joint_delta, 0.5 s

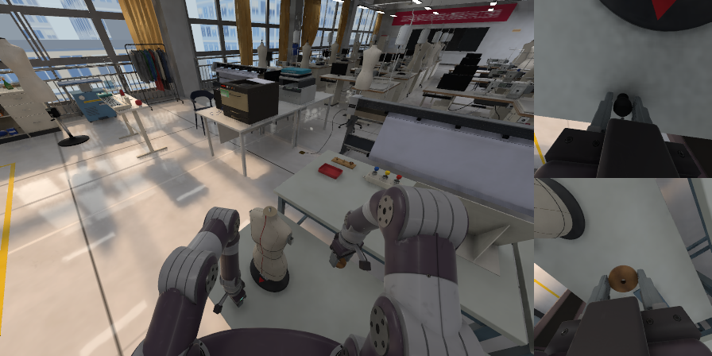R joints 13 9 34 107 0 30 -35, 377 -264 281, 0 0 -100, 37 -93 0, 50. L joints -10 59 32 103 0 -14 -32, 319 145 22, 0 0 -100, -67 -75 0, 36. Torso joints 750. Base. Camera 29 2 939, 79 2 -61, 3 -100 0

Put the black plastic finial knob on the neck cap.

R500500500500500500500491 L501500499499502503498483 B500500500
